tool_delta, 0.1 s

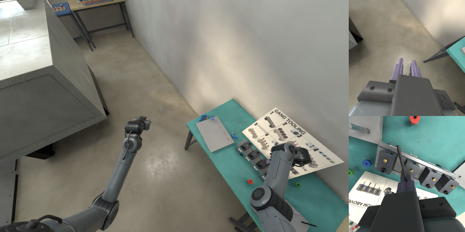R 615 799 122, 1 100 0, -90 1 44, 5. L -189 691 367, 4 79 61, 97 12 -22, 22. Base. Head 15 60. Camera 1795, 0 86 51, 100 0 0

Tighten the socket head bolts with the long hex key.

R500499495499500498495 L500500500 B500500500
